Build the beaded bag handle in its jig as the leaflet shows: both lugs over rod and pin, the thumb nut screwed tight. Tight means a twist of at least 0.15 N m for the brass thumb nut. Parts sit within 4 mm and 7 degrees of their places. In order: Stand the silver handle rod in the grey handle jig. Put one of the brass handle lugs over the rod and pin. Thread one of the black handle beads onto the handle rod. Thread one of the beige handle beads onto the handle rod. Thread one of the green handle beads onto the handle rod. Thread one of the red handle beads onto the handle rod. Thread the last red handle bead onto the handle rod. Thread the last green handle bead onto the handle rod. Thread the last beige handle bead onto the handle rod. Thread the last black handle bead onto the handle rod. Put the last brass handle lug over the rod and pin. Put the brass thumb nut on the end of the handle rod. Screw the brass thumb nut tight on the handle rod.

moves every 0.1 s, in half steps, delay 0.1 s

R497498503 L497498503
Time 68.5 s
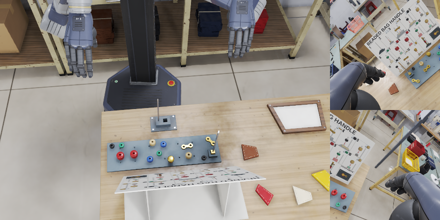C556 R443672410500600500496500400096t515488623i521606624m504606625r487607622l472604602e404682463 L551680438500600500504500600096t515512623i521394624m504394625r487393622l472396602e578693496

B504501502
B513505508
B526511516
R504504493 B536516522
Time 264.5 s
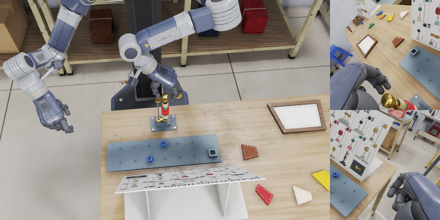C556 R420723387532594512535500406028t516517607i516576608m506544574r490540566l478539559e387727461 L498725416500600500401500513036t514478624i524428625m506428625r490460566l479461559e541651439

hold
L499498502
L497496501497502501500t501497500i500503500m500503500
Lt501496500i500504500m500504500
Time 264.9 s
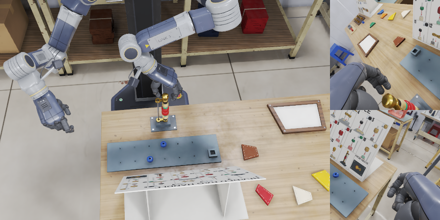C556 R420723387532594512535500406028t516517607i516576608m506544574r490540566l478539559e387727462 L498725416500600500401500513035t515478624i524428625m506429625r490460566l479461559e541651439

Li500504500
Lt500497500i500504500m500504500
L501498503i500504500m500504500
Lt500497500i500504500m500504500
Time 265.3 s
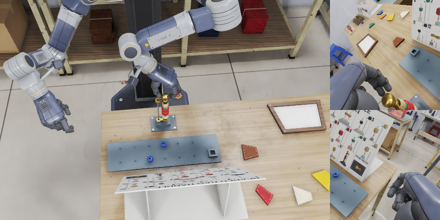C556 R420723387532594512535500406028t516517607i516576608m506544574r490540566l478539559e387727462 L498725416499600500401500514025t515474624i524434625m506434625r490460566l479461559e541651439

Li500504500m500504500
Lt500497500i500504500m500504500
Lt500497500i500504500m500499500
Lt500501500i499500500m500501500
Lt501488497i499505498m500506498r500500499l500499499
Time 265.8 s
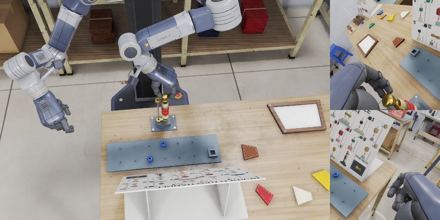C556 R420723387532594512535500406028t516517607i516576608m506544574r490540566l478539559e387727462 L498725416499600500401500514021t515472624i524437625m506436625r490460566l479461559e541650439

Lt502477492i498511496m499512495r500500497l500500497
Lt502476492i498512496m499512495l501500497
Lt502477492i498512496m499513495r500500497l501499497
Lr500500497l501499497
Lt502477492m500512495r500500497
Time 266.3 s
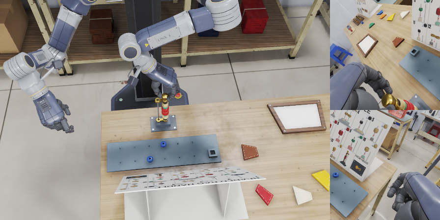C556 R420723387532594512535500406028t516517607i516576608m506544574r490540566l478539559e387727462 L498725416499600500401500514017t515470624i524439625m505438625r490460562l479460556e541650439

Lr500500497l500500498
L501498503500504500500
L501498503500522500500r500499497l500500498e507490505
L503498503500542500500
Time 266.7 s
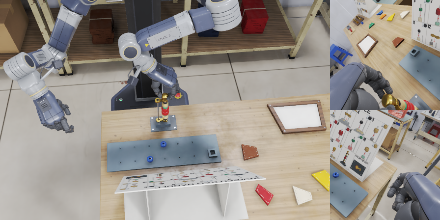C556 R420723387532594512535500406028t516517607i516576608m506544574r490540566l478539559e387727461 L497725416500600500401500517017t515470624i524439625m506438625r490460559l479460553e541650440

L503498503500550500500
L501498503500552500500r500499499l500499499e526482512
L501498503500554500500
L503498503500554500500
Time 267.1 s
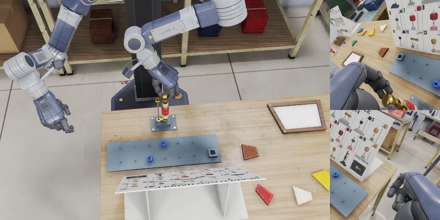C556 R420723387532594512535500406028t516517607i516576608m506544574r490540566l478539559e387726462 L498725416500600500415500552016t516470624i524439625m506438625r490459557l479459552e547646442

L503498503499552502500t500477491r499499499l500499499
L501498503497552501500e548510513
L501498503498552499500e553522511
L501498503500552500500e559530513
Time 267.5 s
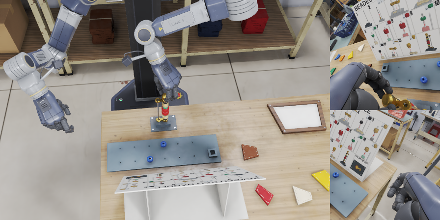C556 R420723387532594512535500406028t516517607i516576608m506544574r490540566l478539559e387727461 L498725416500600500442500581016t517469624i524439625m506438625r490458556l478458551e556647445

L501500503500554500500
L501500503499554502500
L500500504499552502500t499476491i498513496m500513494r500499499
L503500503500552500500t499473489i497514495m500514493
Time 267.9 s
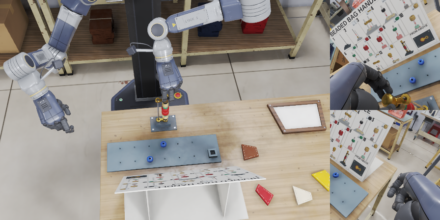C556 R420723387532594512535500406028t516517607i516576608m506544574r490540566l478539559e387727462 L498725416499600500478500598016t517469624i524439625m505438625r490458556l478458551e568650450

L503500503500554500500t500469487i497516494m500516492r500499500e550500538
L502500505500554500500t500468486i497517494m500517492e553518536
L503500503500552500500i497517493e555536535
L503500503499552502500
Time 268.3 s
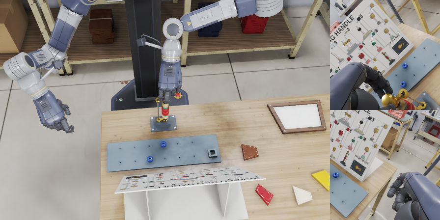C556 R420723387532594512535500406028t516517607i516576608m506544574r490540566l478539559e387727461 L498725416500600500518500598016t517469624i524439625m506438625r490457556l478458551e579654458

L502500505499554502500
L502500505500552500500
L501500503500538500500
L500500504500524500500e509502510
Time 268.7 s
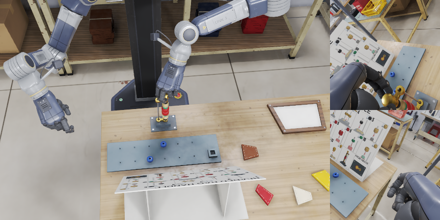C556 R420723387532594512535500406028t516517607i516576608m506544574r490540566l478539559e387727461 L498725416500600499553501585016t518469624i524438625m506438625r490457556l478458551e586657464

L500500504502520501500t498468486
L500500504502518501500
L502500505500518500500
L502500505500518500500
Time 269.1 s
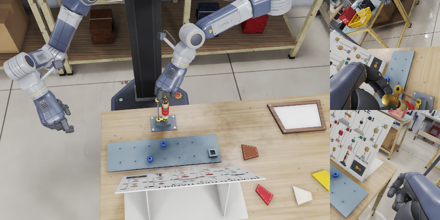C556 R420723387532594512535500406028t516517607i516576608m506544574r490540566l478539559e387727461 L498725416500600500564500577016t518469624i523438625m506438625r490457556l478458551e587658466

L500500504500518500500t497469486e502508501
L500500504500518500500
L500500504500518500500
L500500504502520501500
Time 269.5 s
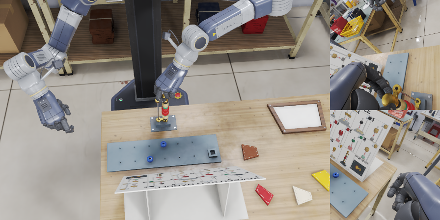C556 R420723387532594512535500406028t516517607i516576608m506544574r490540566l478539559e387727461 L498725416500600499574501568016t518469624i523438625m506438625r490457556l478458551e588660466

L500500504502520501500t496469486
L500500504500518500500e501514498
L501498503500500500500
hold
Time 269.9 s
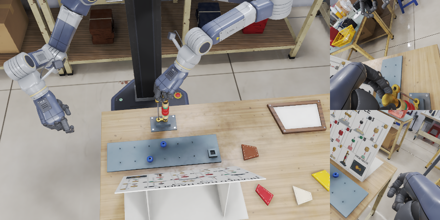C556 R420723387532594512535500406028t516517607i516576608m506544574r490540566l478539559e387727461 L498725416499600500581501559016t518469624i523438625m506438625r490457556l478458551e589661467

hold
Lt495469486
hold
Lt495468485
L501500503500506500500t496465483i497519492m499519490
L501498503500512500500
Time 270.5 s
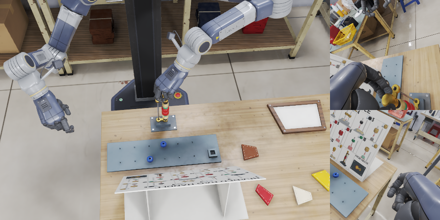C556 R420723387532594512535500406028t516517607i516576608m506544574r490540566l478539559e387727461 L498725416499600500579501561016t517469624i523438625m506438625r490457556l478458551e589662467

L501498503500516500500
L499500504500516500500
L499500504500514500500
L499500504500510500500
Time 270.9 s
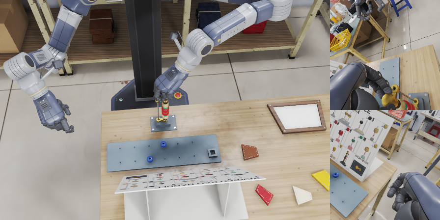C556 R420723387532594512535500406028t516517607i516576608m506544574r490540566l478539559e387727461 L498725416499600500585501553016t517469624i523438625m506438625r490457556l478458551e589665466

L501498503500500500500
hold
hold
hold
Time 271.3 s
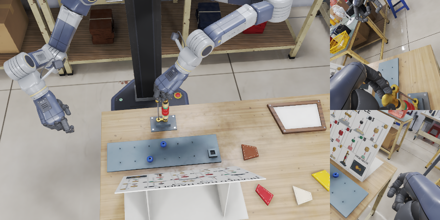C556 R420723387532594512535500406028t516517607i516576608m506544574r490540566l478539559e387727461 L498725416499600500585501552016t516469624i523438625m506438625r490457556l478458551e589665466

hold
Lt499469486i498517493m500517491
L499500502t497485495i499508498m500508497
Lt499500500i499500500m499500500
Lt499501500i499498500m499498500
Lt499502500i499497500m500497500
Lt499503500i500496500m500496500
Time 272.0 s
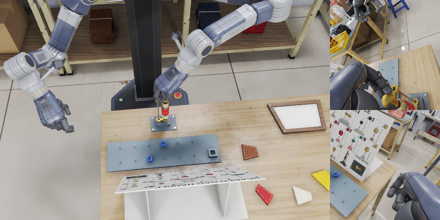C556 R420723387532594512535500406028t516517607i516576608m506544574r490540566l478539559e387727461 L498725416499600500586501552020t517471624i523436625m505436625r490457556l478458551e589665466

Lt499509500i500490500m500491500r500501502l500501501
Lt499509500m501491500r500502506l501502505
Lr500501504l500501504
Lr500502506l500500504
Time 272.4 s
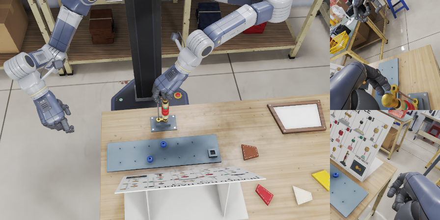C556 R420723387532594512535500406028t516517607i516576608m506544574r490540566l478539559e387727461 L498725416499600500586501552038t516479624i523427625m506427625r490458560l478460554e589665466

Lr500501505l500501504
Lr500502503l501501504
Li501500500r500500502l501501503
L501498503
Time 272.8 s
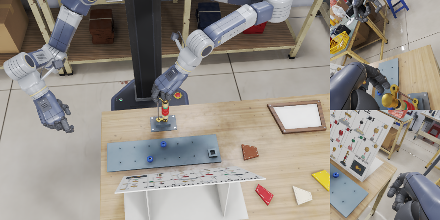C556 R420723387532594512535500406028t516517607i516576608m506544574r490540566l478539559e387727461 L498725416499600500586501552041t516481624i523426625m506425625r490460565l479461559e589665466

L501496503
L501480503
L501458503
L509450505500494500500
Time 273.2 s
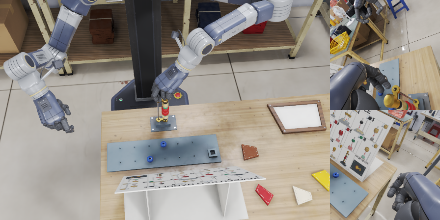C556 R420723387532594512535500406028t516517607i516576608m506544574r490540566l478539559e387727461 L498720416499600500586501552041t516481624i524426625m507425625r490460566l479461559e589664467

L519454511501486503500
L532466516503478503500e522500534
L542480518505470504500e525506541
L549488518506464507500e527512548
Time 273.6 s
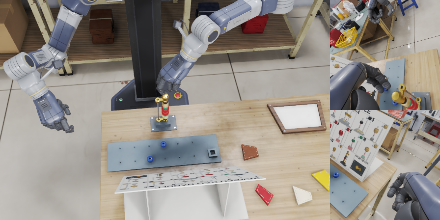C556 R420723387532594512535500406028t516517607i516576608m506544574r490540566l478539559e387727461 L504713419497600502576501565041t516481624i524426625m507425625r490460566l479461559e594662474

L551488519506464507500e529516553
L550488521504464506500e526508556
L550488521505464504500
L550488521505464504500
